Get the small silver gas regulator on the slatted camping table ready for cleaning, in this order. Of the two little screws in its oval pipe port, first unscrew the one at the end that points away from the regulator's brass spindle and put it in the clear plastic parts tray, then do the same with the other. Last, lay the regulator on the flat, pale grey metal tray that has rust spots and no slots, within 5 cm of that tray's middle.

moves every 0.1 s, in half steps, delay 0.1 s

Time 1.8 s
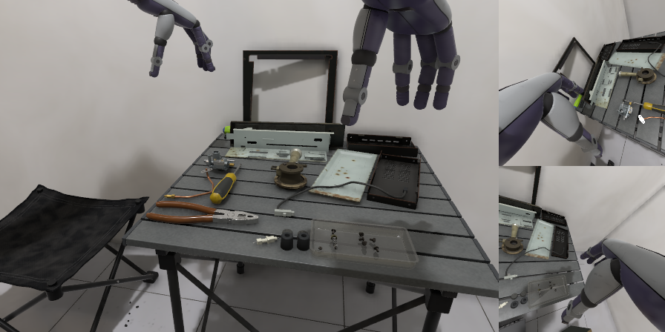C523 R538524344500600500579500561106t516488636i528615637m505616638r482616634 L463524432501600500420500439106t517512636i528385637m505384638r482384634

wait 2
Lr501510502
Lr504541499
Lr506569479
Lr505570459
Lr503543463
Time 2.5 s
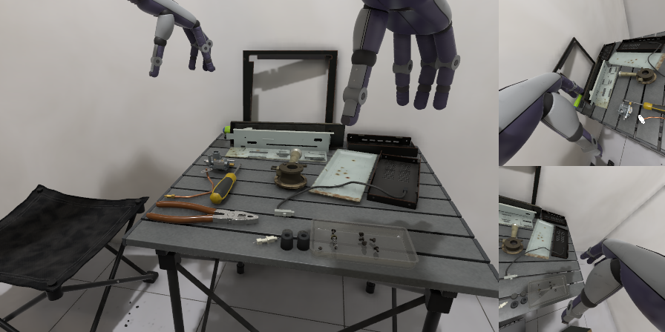C523 R538524344500600500579500561106t516488636i528615637m505616638r482616634 L463524432501600500420500439106t517512636i528385637m506384638r486423633

hold
Lr500505490
Lr500504491
L506508497500496500500t500497501i500502500m500502500
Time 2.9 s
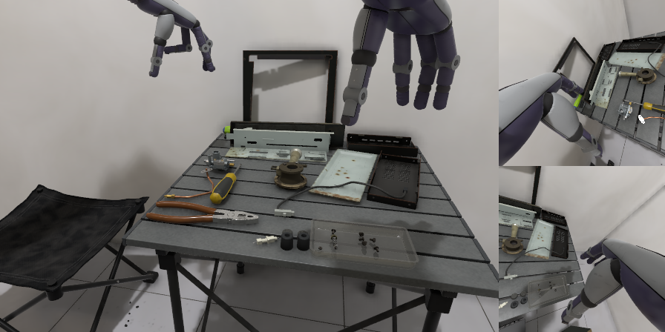C523 R538524344500600500579500561106t516488636i528615637m505616638r482616634 L463524432501600500420500439106t517512636i528385637m506384638r489466596

L513518494499488501500t500487503i500507502m500507501r500502495
L523534487499480501500t500496501i500505501m500505500r500500499
L532546482499472501500t500495500i499506500m500505500
L538554479497466503500t500499499i499508499m500508499
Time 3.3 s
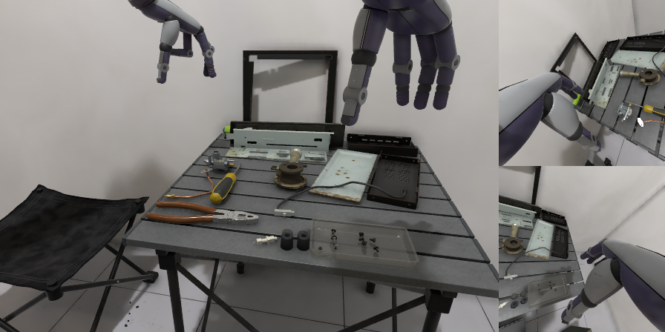C523 R538524344500600500579500561106t516488636i528615637m506616638r482616634 L466528430500600499426499433098t517504638i528390639m505389638r489470588

L539554481497466503500t500497500i500503500m500505500
L539556481497466503500t500492500i499506500m500508500
L539556478499466501500t500490500i500505500m500506500
L538556479499468501500t500490500i499510500m500510500
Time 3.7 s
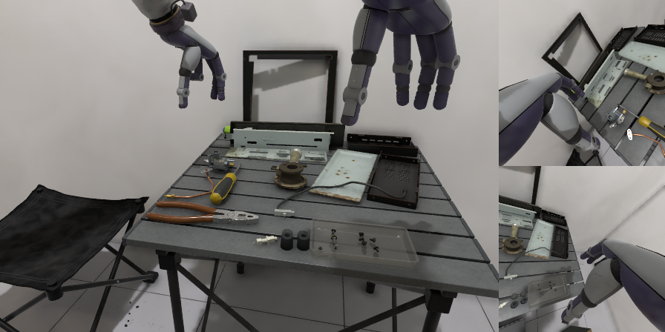C523 R538524344500600500579500561106t516488636i528615637m505616638r482616634 L474540426498600496446496416089t517502637i527396638m506396638r489469589

L536552480497468503500t500490500i499510500m500510500
L532546484499472501500t500499500i500501500m500501500
L525534486499480501500t500488499i500505500m500506499r500501497
L515520492500488500500t500501500i500501500m500503500r500500499
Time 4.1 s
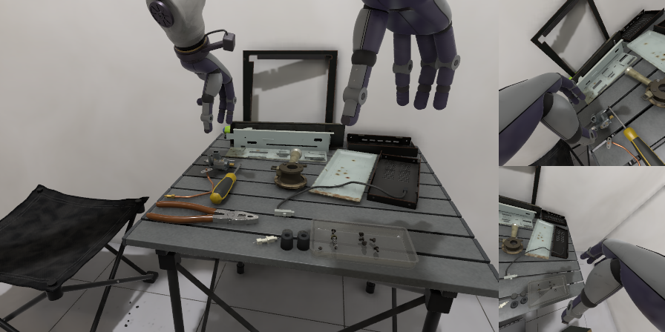C523 R538524344500600500579500561106t516488636i528615637m505616638r482616634 L482552421498600494467493406067t517490637i526407638m505406638r489469589

Lt500497500i500503500m500505500
Lt499500500i500504500r500500501
L500500500t501485498i500506499m500506499r500501499
Lt500499500i500501500m500501500r500500501
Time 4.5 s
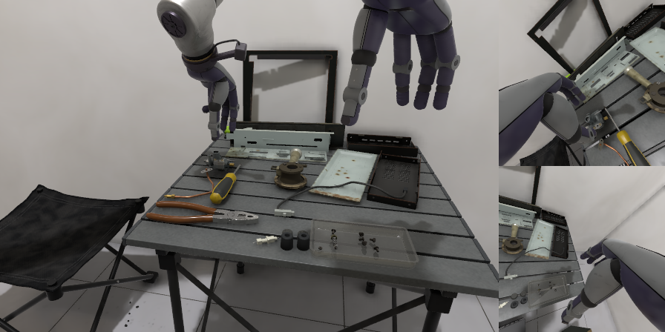C523 R538524344500600500579500561106t516488636i528615637m506616638r482616634 L484554420498600494473493404062t517487637i526409638m506410638r489469587

Lt501494499i500504499m500504499r500500499
Lt500507500i500499500m500498500r500499501
L500504500t500504500
L499512501m500498501
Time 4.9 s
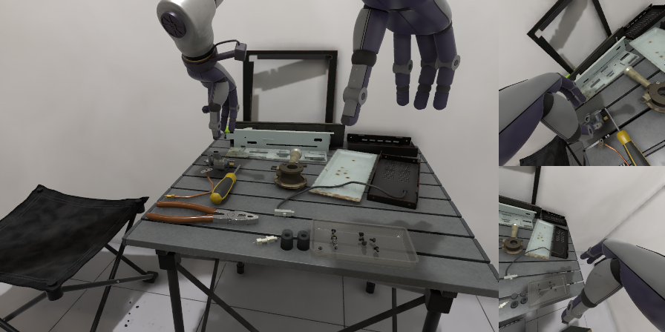C523 R538524344500600500579500561106t516488636i528615637m506616638r482616634 L484554420498600494472493404051t517481636i526413638m505413637r489470587

L497522503
L497530503500502500500
L496534501
L496532501500502500500
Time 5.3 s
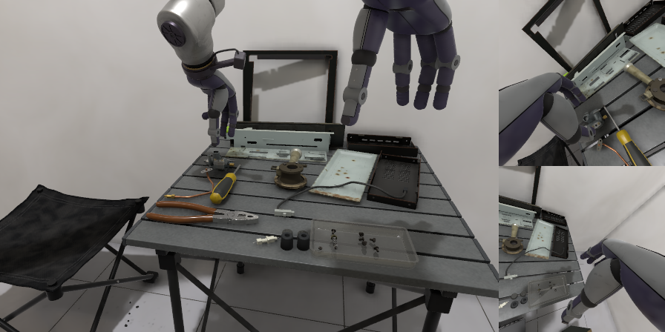C523 R538524344500600500579500561106t516488636i528615637m506616638r482616634 L483559421498600494472493404058t517485637i526411638m505411638r489469588

L497528503
L497520503
L499512501
hold
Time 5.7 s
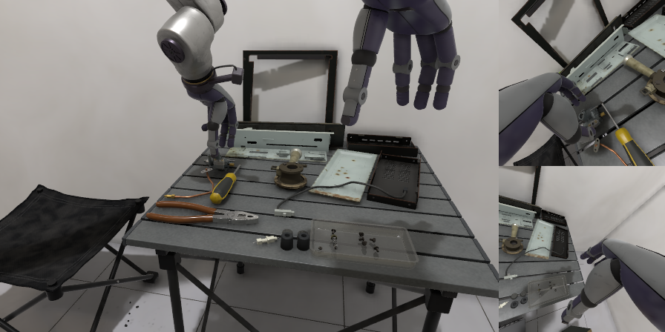C523 R538524344500600500579500561106t516488636i528615637m505616638r482616634 L483565421498600493471493405058t517485637i526411638m505411638r489469588

hold
hold
L500504500
L499508501t500499500m500501500
L500514503i500501500
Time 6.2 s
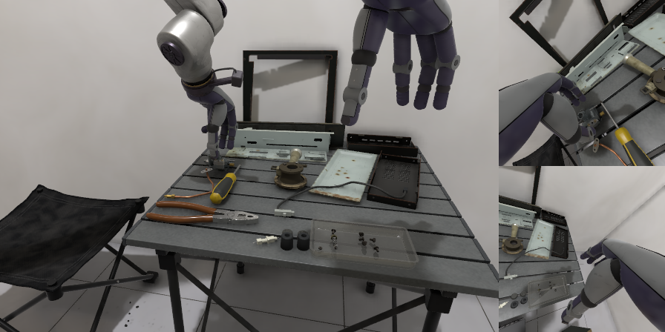C523 R538524344500600500579500561106t516488636i528615637m506616638r482616634 L483566421498600494471493405058t517485637i526411638m505411638r489469588

L501518504i500501500
L500522503m500501500
L499520501i500501500
L500520500
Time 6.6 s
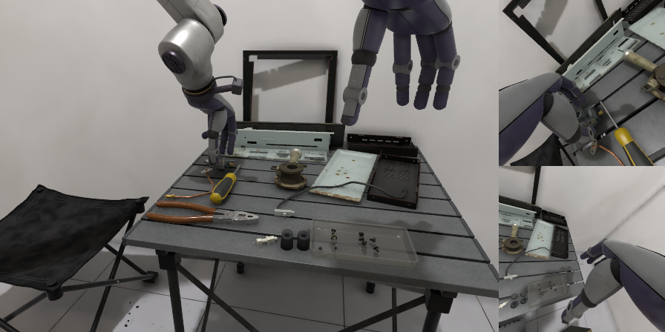C523 R538524344500600500579500561106t516488636i528615637m505616638r482616634 L483569422498600493471493405056t517485637i526412638m506412638r489469588

L500520500
L500516500
L500512500
hold
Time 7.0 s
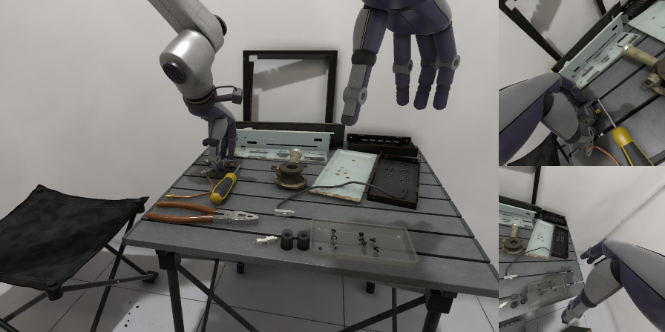C523 R538524344500600500579500561106t516488636i528615637m506616638r482616634 L483573422498600494471493405055t517485637i526413638m506413638r489469588

hold
hold
hold
hold
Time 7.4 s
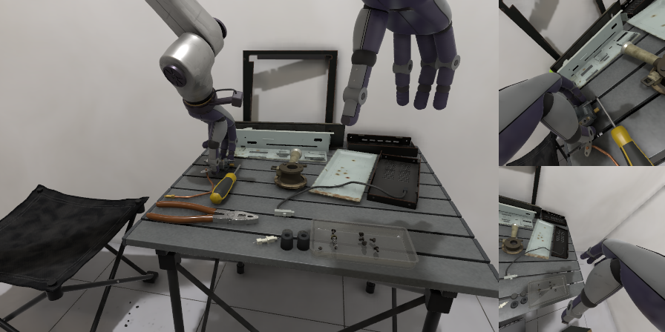C523 R538524344500600500579500561106t516488636i528615637m505616638r482616634 L483574422498600494471493405055t517485637i526413638m506413638r489469588

Lt500498500i500501500m500502500
Lt500489499i500506500m500506499r500501497
Lt500497500i500501500m500502500r500501500
Lt500488498i499507499m500507498r500501497
Lt501485498i499508499m500509498r500501495
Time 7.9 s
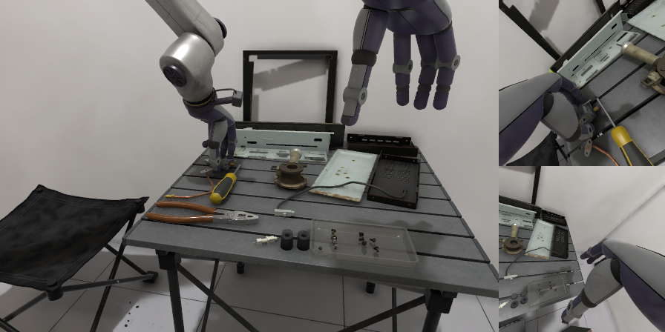C523 R538524344500600500579500561106t516488636i528615637m505616638r482616634 L483574422498600494471493405047t517479636i525416638m506416638r489470587

Lt501484497i499509499r500501495
Lt502476494i499513498m500513496r500501495
Lt502472492i499514497m500514495r500501495
Lt503465489i499518496m500518494r500501495
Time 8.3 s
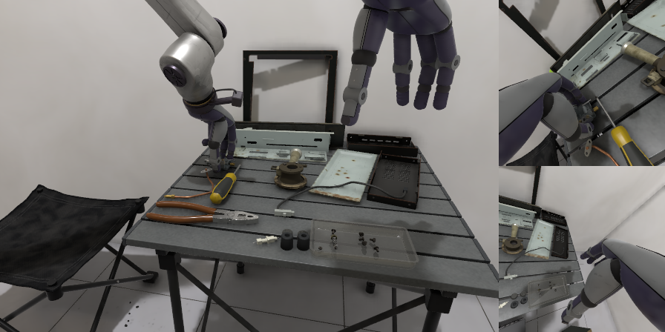C523 R538524344500600500579500561106t516488636i528615637m505616638r482616634 L483574422498600494471493405042t517477636i525418638m505418637r489471581

Lt503464488i498519496m500519494r500501495
Lt503461487i498522495m500522493r500501495
Lt503463487i498521495m500521493r500500495
Lt503465489i498519496m500519494r500500495
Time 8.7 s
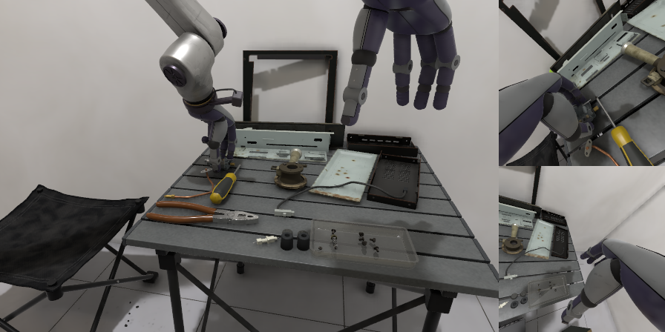C523 R538524344500600500579500561106t516488636i528615637m505616638r482616634 L483574422498600494471493405041t517477636i525419638m505419638r489472575

Lt502469491i499516497m500516495
Lt501473493i499514497m500514496
Lt501476494i499512497m500512496
Lt501479495i499511498m500511497
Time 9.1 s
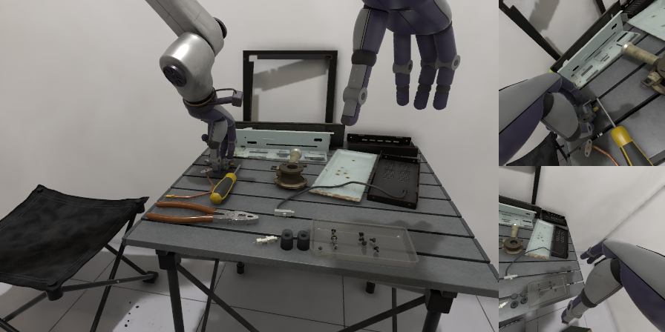C523 R538524344500600500579500561106t516488636i528615637m506616638r482616634 L483574422498600494471493404042t517477637i525419638m505419638r489472571

L500498500t501481496i499510498m500510497
L500494500
L500492500500496500500t501478495i499511498m500512496
L499490499500488500500t502474494i499513498m500513496
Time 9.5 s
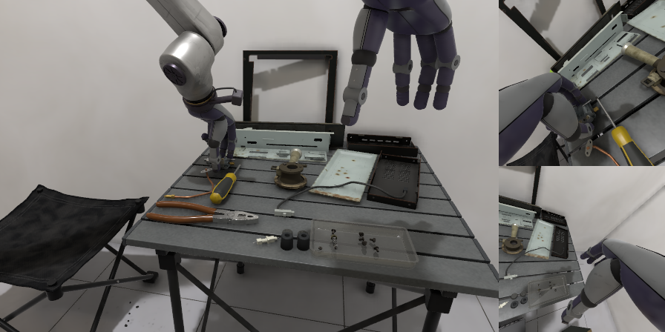C523 R538524344500600500579500561106t516488636i528615637m505616638r482616634 L483573422498600494471493404042t517478637i525419638m505419638r489472571

L496492498500480500500t502473493m500514495
L494496497500474500500i499514497
L494498497500472500500
L494500497500472500500t501475494i499513497m500513496
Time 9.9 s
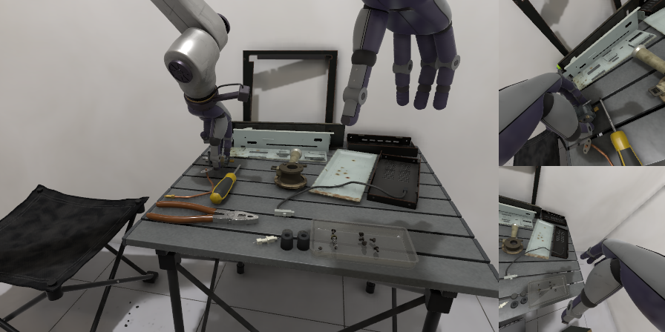C523 R538524344500600500579500561106t516488636i528615637m505616638r482616634 L482572421499600493487493401042t517477637i525419638m505419638r489472571

L494500497500470500500
L494500497500470500500
L494498497500470500500
L494498497500472500500
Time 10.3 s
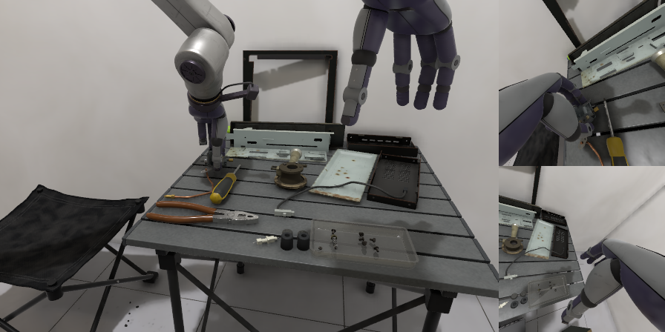C523 R538524344500600500579500561106t516488636i528615637m506616638r482616634 L481572421501600493510493401042t517477637i525419638m506419638r489472571

L494500497501472501500
L494502497500474503500
L496504498500478500500
L496506498500484500500t502476494i499512498m500512496
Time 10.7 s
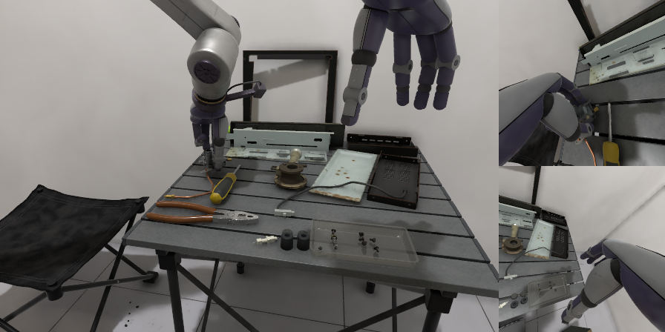C523 R538524344500600500579500561106t516488636i528615637m505616638r482616634 L480572420502600493530493405042t516478637i525419638m506419638r489472571

L499508499500492500500
L500506500
L500504500
L500502500
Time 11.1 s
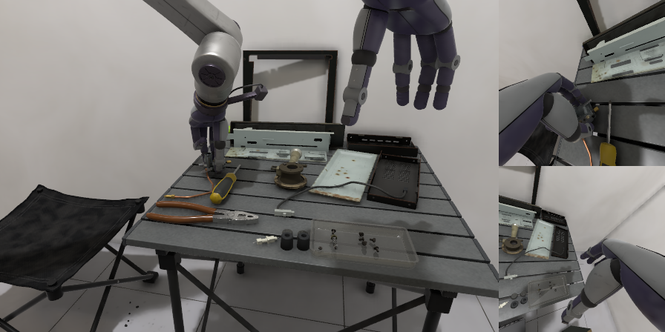C523 R538524344500600500579500561106t516488636i528615637m505616638r482616634 L479574420502600493536493407042t517477637i525419638m505419638r489472571

hold
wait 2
Rr500499500
Rr502483502
Rr505447493
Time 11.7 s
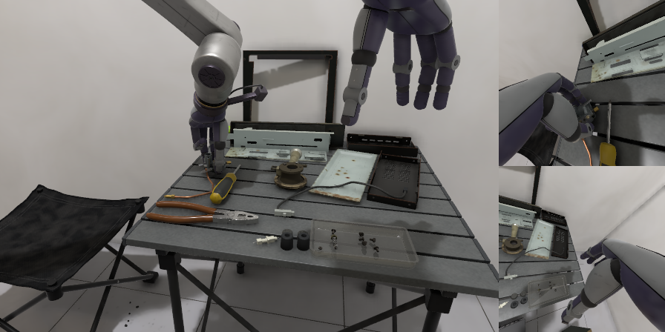C523 R538524344500600500579500561106t516488636i528615637m505616638r482616634 L479574420502600493535493407042t517477637i525419638m506419638r489472571

Rr506426470
Rr505438461
Rr502465462
hold
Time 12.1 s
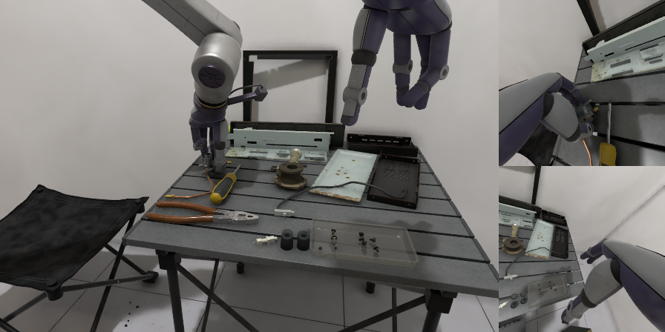C523 R538524344500600500579500561106t516488636i528615637m505616638r488544611 L479574420502600493535493407042t517477637i525419638m505419638r489472571

Rr500495489
Lt501478495i499511498m500511497
Lt501480496i499510498m500510497
Lt501485497i500507499m500507498
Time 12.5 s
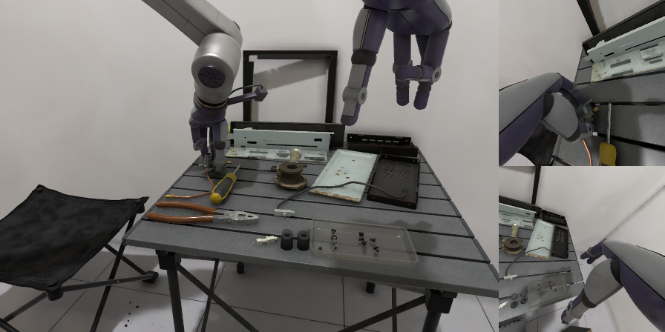C523 R538524344500600500579500561106t517488636i528615637m506616638r489531589 L479574420502600493535493407042t517477637i525419638m506419638r489472571

Lt500495499i500502499m500503499
Lt500501500i500499500m500499500
Lt500501500i500499500m500499500
hold
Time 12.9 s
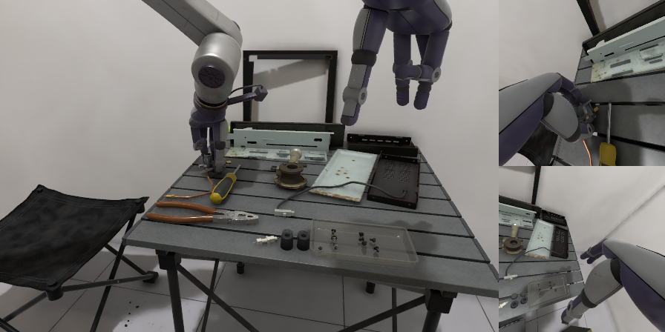C523 R538524344500600500579500561106t517488636i528615637m505616638r489531589 L479574420502600493535493407045t516479637i525417638m506418638r489472571

Lt500501500i500499500m500499500
L500500503t500503500i500497500m500497500
Lm500497500
Lm500498500
Lr500500504
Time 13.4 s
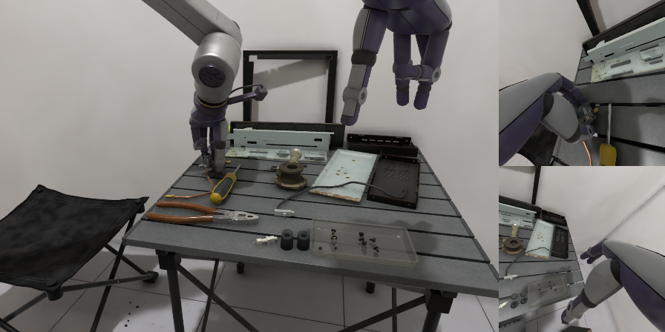C523 R538524344500600500579500561106t517488636i528615637m505616638r489531589 L479574420502600493535493407051t516482637i526415638m506415638r489472571

Lt500503500i500498500m500498500r500499510
Lr500499510
Lt500502500r500498510
Lr500498508
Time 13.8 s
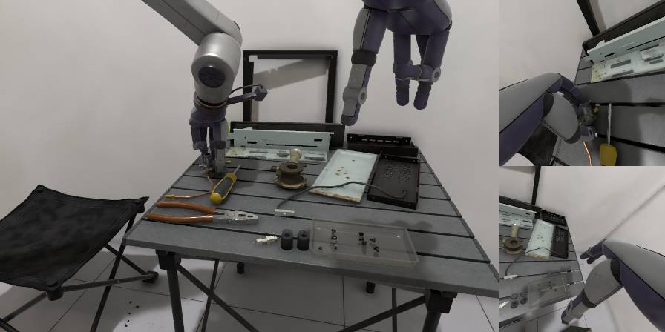C523 R538524344500600500579500561106t517488636i528615637m506616638r489531589 L479574420502600493535493407056t516485637i526413638m505413638r489471580

Lt500502500i500498500m500498500r500498507
Lr500499504
hold
Lr500500501
hold
L500494500
